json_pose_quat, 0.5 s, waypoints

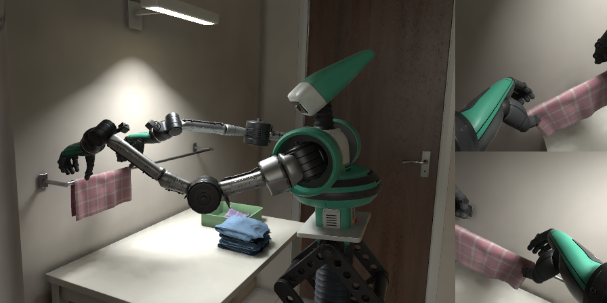R 682 189 1154, 35 23 -91, 94 -5 35, 37, tips 15 21 124, 21 73 125, 4 73 125, -13 73 122, -27 75 109. L 694 391 1149, 31 -26 -92, -94 6 -33, 37, tips 15 -21 124, 21 -73 125, 4 -73 125, -13 -74 122, -27 -76 109. Base. Camera -242 1321 1414, 42 -90 -15, -91 -42 1
{"right": {"position": [0.682, 0.189, 1.154], "rotation": [0.045, 0.694, 0.687, 0.209], "gripper": 0.037, "thumb": [0.015, 0.021, 0.124], "index": [0.021, 0.073, 0.125], "middle": [0.004, 0.073, 0.125], "ring": [-0.013, 0.073, 0.122], "little": [-0.027, 0.075, 0.109]}, "left": {"position": [0.694, 0.391, 1.149], "rotation": [0.030, -0.655, 0.727, -0.203], "gripper": 0.037, "thumb": [0.015, -0.021, 0.124], "index": [0.021, -0.073, 0.125], "middle": [0.004, -0.073, 0.125], "ring": [-0.013, -0.074, 0.122], "little": [-0.027, -0.076, 0.109]}, "base": [0.000, 0.000, 0.000]}

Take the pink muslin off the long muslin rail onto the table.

{"right": {"position": [0.690, 0.186, 1.124], "rotation": [0.044, 0.689, 0.693, 0.208], "ring": [-0.013, 0.074, 0.122], "little": [-0.027, 0.076, 0.109]}, "left": {"position": [0.702, 0.392, 1.121], "rotation": [0.029, -0.651, 0.730, -0.203], "little": [-0.027, -0.075, 0.109]}}
